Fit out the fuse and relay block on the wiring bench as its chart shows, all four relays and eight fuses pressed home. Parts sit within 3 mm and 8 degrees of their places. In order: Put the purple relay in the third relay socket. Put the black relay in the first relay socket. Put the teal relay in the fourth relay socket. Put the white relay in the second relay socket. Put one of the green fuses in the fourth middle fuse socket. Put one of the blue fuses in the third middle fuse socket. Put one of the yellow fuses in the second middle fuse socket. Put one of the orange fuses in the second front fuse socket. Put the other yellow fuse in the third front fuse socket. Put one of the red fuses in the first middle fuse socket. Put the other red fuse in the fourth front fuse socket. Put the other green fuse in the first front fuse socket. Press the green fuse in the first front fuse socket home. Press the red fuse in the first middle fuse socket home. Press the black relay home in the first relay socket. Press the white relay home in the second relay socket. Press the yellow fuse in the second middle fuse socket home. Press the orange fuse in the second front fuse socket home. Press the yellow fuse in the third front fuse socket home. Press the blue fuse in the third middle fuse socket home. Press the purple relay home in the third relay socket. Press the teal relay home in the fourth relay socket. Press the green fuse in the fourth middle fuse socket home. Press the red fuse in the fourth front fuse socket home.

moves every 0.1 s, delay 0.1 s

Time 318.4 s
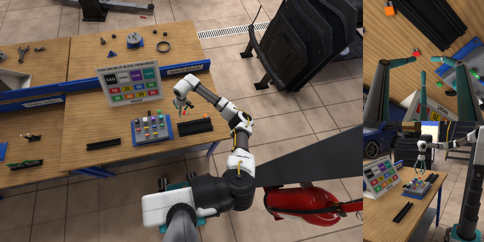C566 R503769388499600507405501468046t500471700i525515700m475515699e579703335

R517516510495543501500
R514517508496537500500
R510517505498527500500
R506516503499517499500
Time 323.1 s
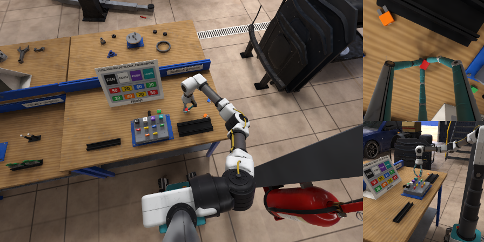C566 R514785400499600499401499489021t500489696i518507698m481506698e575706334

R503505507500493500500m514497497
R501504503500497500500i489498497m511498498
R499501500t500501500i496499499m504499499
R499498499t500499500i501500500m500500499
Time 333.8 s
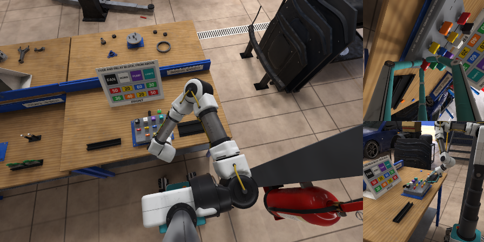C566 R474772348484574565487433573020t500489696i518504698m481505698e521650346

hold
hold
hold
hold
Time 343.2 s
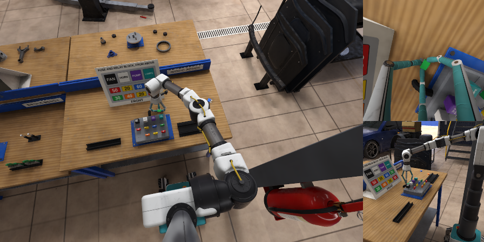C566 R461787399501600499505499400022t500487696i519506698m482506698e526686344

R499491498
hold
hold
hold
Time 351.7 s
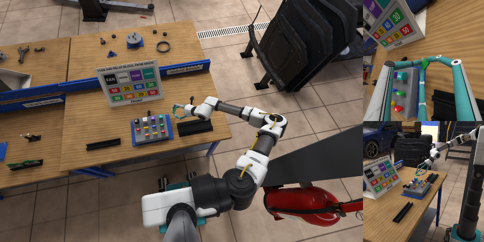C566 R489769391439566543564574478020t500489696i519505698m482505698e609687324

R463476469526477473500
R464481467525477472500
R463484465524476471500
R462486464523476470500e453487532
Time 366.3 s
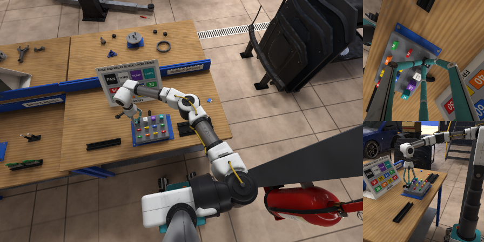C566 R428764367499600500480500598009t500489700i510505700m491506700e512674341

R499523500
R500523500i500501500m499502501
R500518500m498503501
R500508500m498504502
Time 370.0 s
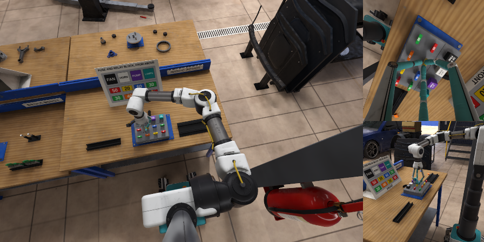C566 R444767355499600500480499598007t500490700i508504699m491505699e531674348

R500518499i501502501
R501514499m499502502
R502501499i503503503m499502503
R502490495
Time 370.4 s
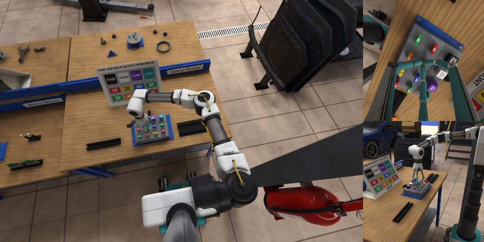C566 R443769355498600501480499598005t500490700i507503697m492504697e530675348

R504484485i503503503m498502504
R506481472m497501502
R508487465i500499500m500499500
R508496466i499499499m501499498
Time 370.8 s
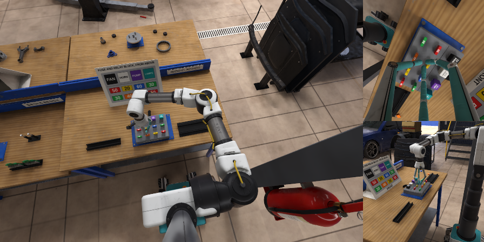C566 R446765349499600501480499598010t500490700i510507701m490506701e533673348

R505508478i499499499
R501515488
R499519495
R499519497
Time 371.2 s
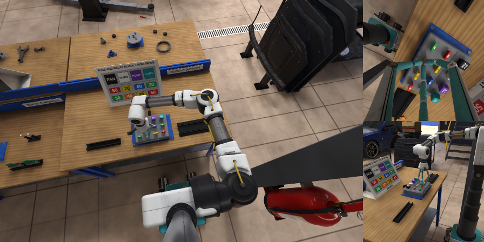C566 R447767343499600501480499598007t500490700i509505699m491505699e534673348

R500518498
R500514498m499501502
R501502498
R504491498i503500503m499502503
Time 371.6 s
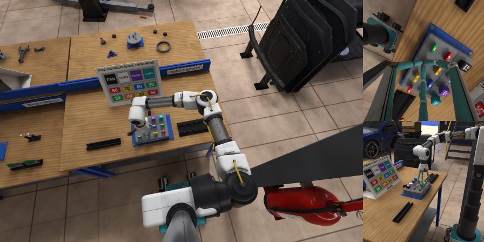C566 R446769343498600501480499598006t500490700i507505698m492504698e533675349

R516485501m498502503
R528482504
R535487505i499500499m500499499
R533496506
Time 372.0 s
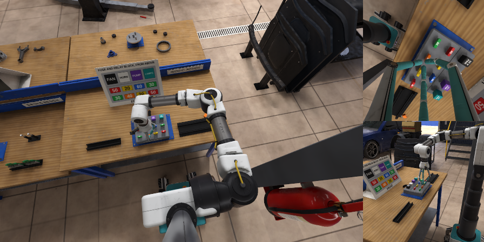C566 R453765343499600501480499598009t500490700i510505701m490506701e538673349

R522507504
R511515502
R503520499
R500520498
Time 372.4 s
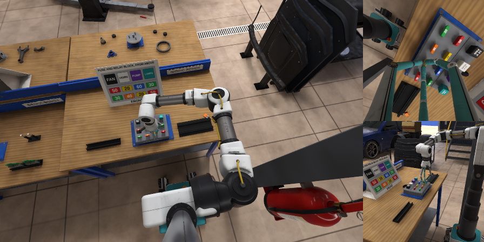C566 R459767345499600500480499598007t500490700i509505699m492504699e546673350

R500518498
Rm498502502
R500502500i502502503m498503503
R499491502i503502503
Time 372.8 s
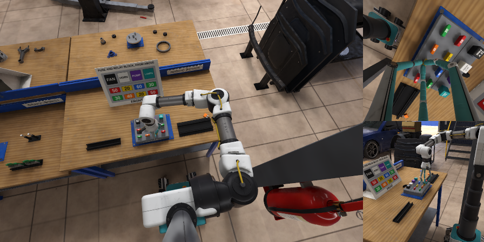C566 R459769346498600501480499598005t500490700i507504697m492503697e545674351

R496484514i503502503m497504504
R493481525i503502502
R492487531i500501500m500500499
R493497529i499499499m501498498
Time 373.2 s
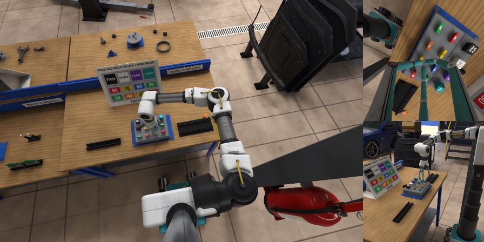C566 R458765350499600500480499598010t500490700i510506701m490507701e545672350

R495508521i499499499
R497515511
R499519503
R500520500
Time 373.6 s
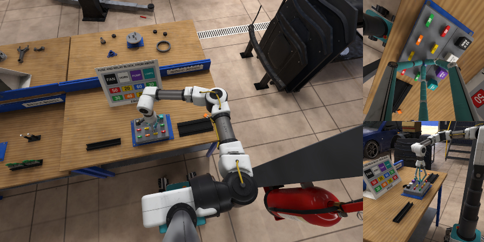C566 R457767357499600500480500598007t500490700i509504699m491504698e544673350

R501519499
R501514500m499504503
R501502500i502504503
R500490504m499506504
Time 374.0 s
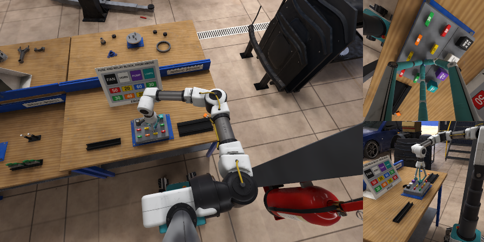C566 R456769358498600501480499598005t500490700i508502697m492502697e543675351

R497483520i502505503m497506504
R493478536i502504502m497505503
R491484543i500499500m500500499
R490494540m501498498
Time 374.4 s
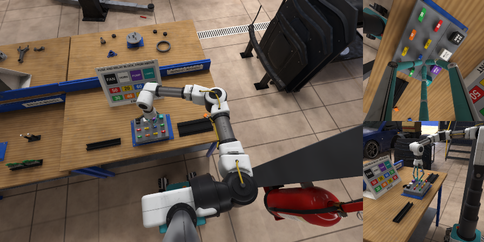C566 R456765364499600500480500598011t500490700i510507701m490508702e542672350

R492508528i499498499
R494517514
R497522504m500499500
R499523500
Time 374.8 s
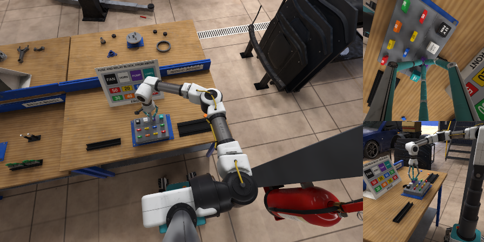C566 R454766374499600500480500598007t500489700i509504699m492505698e538673349

R501523499
R500518500i501502501m498502502
R501507500t500503499i498500500m501500500
R504496501t500509497i491496497m508496497
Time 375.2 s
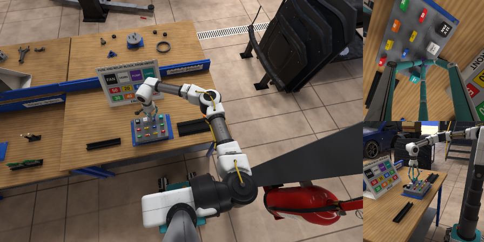C566 R452768376498600500480499598006t500489699i508503698m492503698e536675351

R516488503t500514495i484492494m515492494
R529483506t500517494i482490492m518491492
R537485507t500514495i485493493m515493494
R535493504t500496502i505504503m495504503
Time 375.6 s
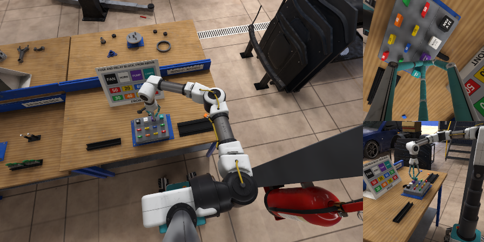C566 R460765375499600500480499598000t500494698i504502697m496501697e542673349

R524498503
hold
hold
Ri501500500
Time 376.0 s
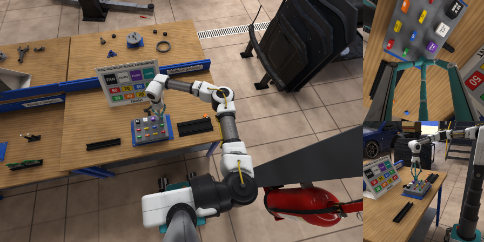C566 R466764376499600500480499598007t500490699i508505700m491505699e550671350

hold
hold
R499508499
R500516499
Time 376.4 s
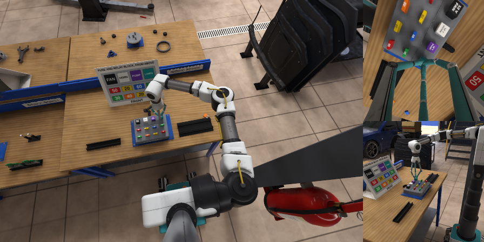C566 R467764376499600500480499598008t500490699i509505700m491505700e550671350

R500523498
R501524499
R501523499m500501501
R501518499
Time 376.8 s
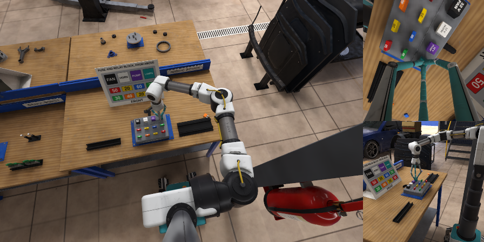C566 R466768378498600501480499598006t500491699i509504699m491504698e549674351

R501509498t500501500i497499500m503499500
R502498494t500507498i490495497m510495497
R505492478t500512495i483491493m516491493
R508487462t500511496i485491494m514491494
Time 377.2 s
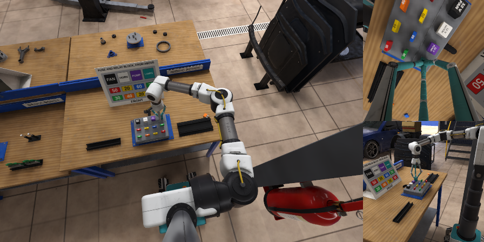C566 R467768376499600500480500598000t500494698i505503698m495503698e549674350

R510487452t500495502i505502502m496503502
R510493455
R507505469
R503515483m498501501
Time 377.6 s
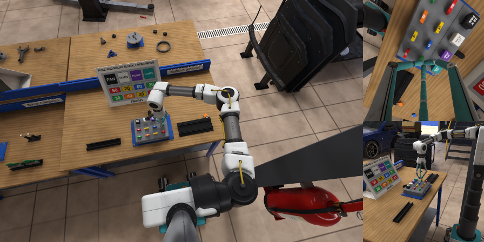C566 R470765363499600501480499598006t500490699i508504699m492505699e556671350

R501520493
R499520497
R500518498
R500513498i500501501
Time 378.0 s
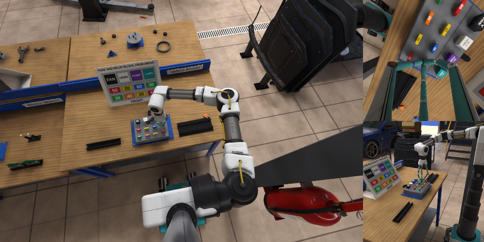C566 R470769361499600501480499598006t500490699i508504698m492504698e556673350

R500502497i501502502
R500490494
R502484484i502502502m498501502
R504480473
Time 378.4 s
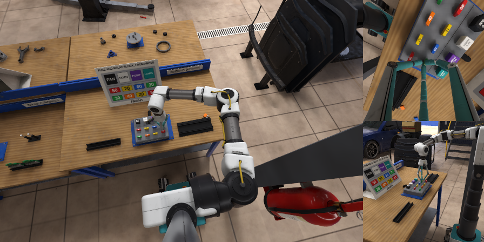C566 R470768359499600501480499598008t500490699i509506700m491506700e556673350

R506485467i500499500m500499500
R506495468m501500500
R504507477
R502516486
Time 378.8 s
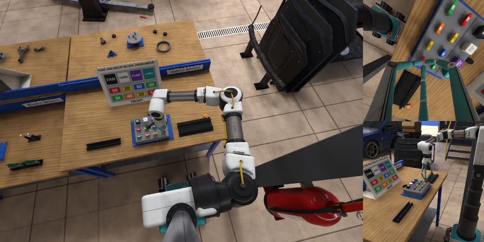C566 R472764350499600501480499598008t500490699i509506700m491505700e559671350

R500520493
R500520496
R500518498
Rm498501501
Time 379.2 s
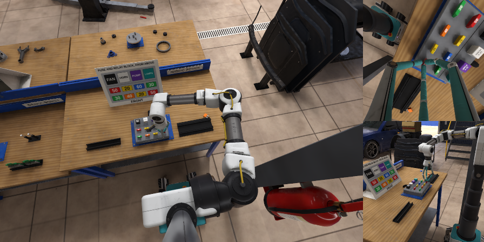C566 R472769348499600501480499598006t500490699i508505699m493505698e559673350

R501502498
R501490498m498502502
R500480498i502501502
R499473499
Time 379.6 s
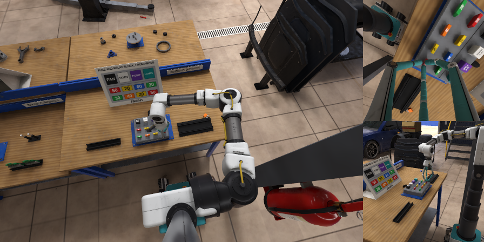C566 R473768348499600501480499598008t500490699i509506700m491506699e559674350

R499477499m500499500
Ri500499500
R499495499
hold
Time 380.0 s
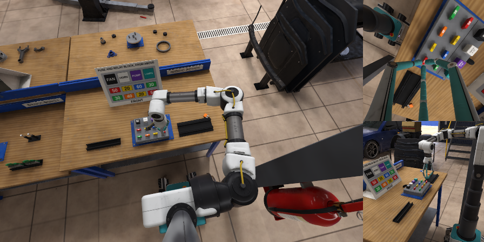C566 R473762348499600500480499598009t500490699i510505700m491505700e560670350

hold
hold
R495487499504500501500t500494500i505503500m495503500
R488475499508500502500t500489500i509506500m490506500
R474467500516500503500t500485500i513508500m487508500
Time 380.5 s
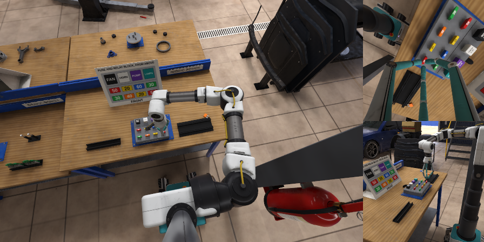C566 R472760347498600502480498598015t500485699i512507700m488507700e560669350

R461469501523500504500t500484500i514509500m486509500
R453478502526500505500t500484500i515509500m486509500
R452488503524500505500t500484500i515508500m485508500
R461497503517500504500t500484500i515508500m485508500
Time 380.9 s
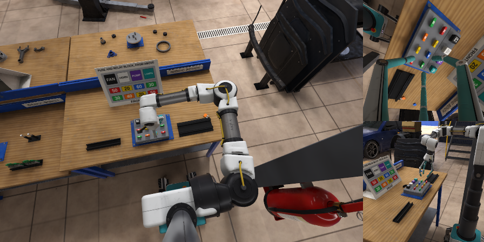C566 R460751350494596526481473594059t500464699i531518700m469518700e550662351

R473503503t500483500i515508500m485508500
R485504502t500483500i515509499m485509499
Rt500484500i514509499m485509499
Rm490506500
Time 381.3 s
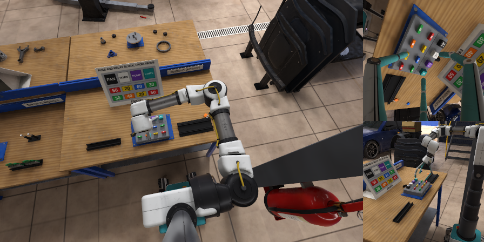C566 R452751352492593536482463591104t500441699i550529700m450529699e540660351

R499499499
hold
hold
hold
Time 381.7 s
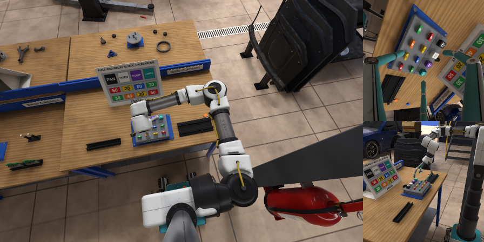C566 R451751353491593537482462591120t500434699i557533699m442533699e540661351

hold
hold
hold
hold
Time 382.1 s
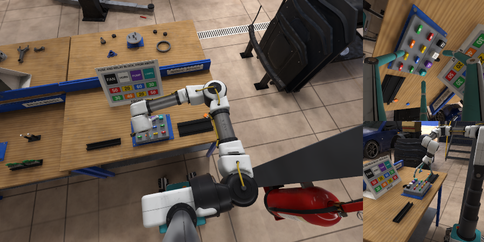C566 R451751353491593537482462591120t500434699i557533699m442533700e540661351

done
